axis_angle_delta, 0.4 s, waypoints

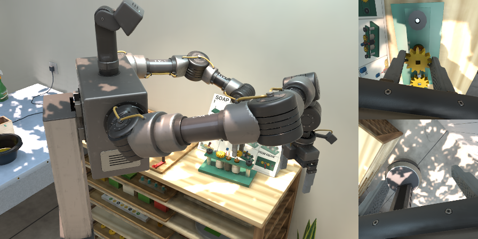R 532 -352 373, 0 0 -100, 0 -100 0, 110. L 610 145 131, 0 0 -100, -87 -49 0, 43. Base. Camera -67 -1075 1029, 27 84 -47, 95 -30 2

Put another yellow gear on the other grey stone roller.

right position: 0.0 -0.1 0.0
left position: 0.0 -0.1 -0.3; gripper: 3.3
base: 0.0 0.0 0.0
